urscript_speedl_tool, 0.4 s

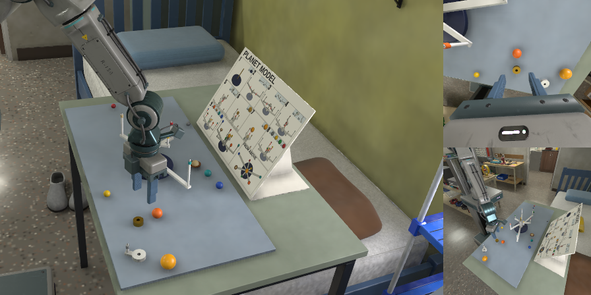R -117 757 919, -1 100 0, 67 1 -75, 50. Base. Camera 865, 5 56 83, 100 -9 0

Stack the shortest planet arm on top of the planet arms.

speedl(in_tool([-0.121, 0.170, 0.068, 0.01, 0.01, 1.73]), a=5)
rq_move(140)
set_base([0.000, 0.000, 0.000])
